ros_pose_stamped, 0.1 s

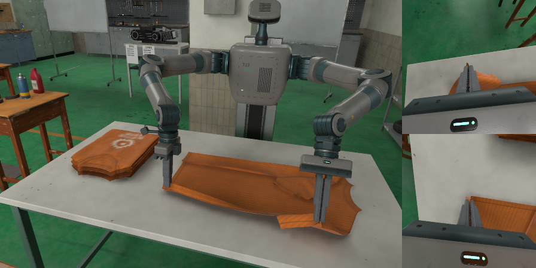R 762 -233 43, 10 -1 -100, -100 0 -10, 4. L 878 268 108, 52 0 -85, 0 -100 0, 3. Base. Camera 1552 116 627, -88 -25 -41, -28 96 1
right_pose: {position: {x: 0.7622, y: -0.2327, z: 0.0426}, orientation: {x: -0.707, y: 0.705, z: -0.038, w: 0.032}}
right_gripper: {position: 0.0038}
left_pose: {position: {x: 0.8784, y: 0.2680, z: 0.1075}, orientation: {x: -0.963, y: 0.001, z: -0.271, w: 0.001}}
left_gripper: {position: 0.0032}
base: {forward: 0.0000, left: 0.0000, turn_left: 0.000}

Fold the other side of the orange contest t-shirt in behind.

right_pose: {position: {x: 0.7556, y: -0.2335, z: 0.0495}, orientation: {x: -0.705, y: 0.704, z: -0.057, w: 0.056}}
right_gripper: {position: 0.0011}
left_pose: {position: {x: 0.8478, y: 0.2708, z: 0.1373}, orientation: {x: -0.959, y: 0.002, z: -0.283, w: 0.003}}
left_gripper: {position: 0.0012}
base: {forward: 0.0001, left: 0.0001, turn_left: 0.000}
